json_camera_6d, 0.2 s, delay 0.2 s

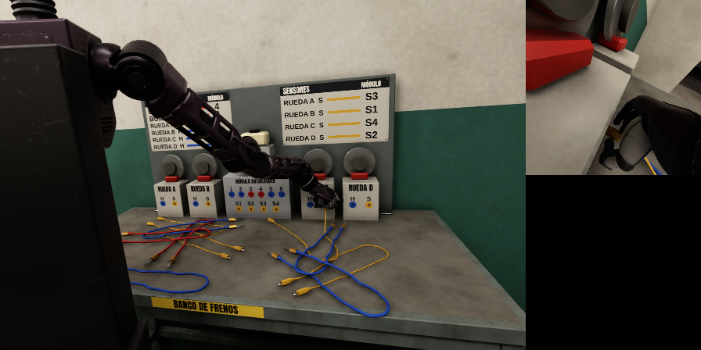R 227 120 1065, 14 85 51, 97 -1 -25, 14, tips 14 21 91, 14 58 92, 5 36 63, -8 34 55, -18 33 50. Base. Camera 423, -7 -97 -22
{"arm": {"position": [0.227, 0.120, 1.065], "rotation": [0.203, -0.527, 0.825, 0.969, -0.011, -0.245], "gripper": 0.014, "thumb": [0.014, 0.021, 0.091], "index": [0.014, 0.058, 0.092], "middle": [0.005, 0.036, 0.063], "ring": [-0.008, 0.034, 0.055], "little": [-0.018, 0.033, 0.050]}, "base": [0.000, 0.000, 0.000]}

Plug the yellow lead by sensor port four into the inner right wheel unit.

{"arm": {"position": [0.223, 0.109, 1.058], "rotation": [0.164, -0.539, 0.826, 0.975, -0.036, -0.217], "gripper": 0.014, "thumb": [0.014, 0.021, 0.091], "index": [0.014, 0.058, 0.092], "middle": [0.006, 0.036, 0.063], "ring": [-0.008, 0.034, 0.054], "little": [-0.018, 0.033, 0.050]}, "base": [0.000, 0.000, 0.000]}
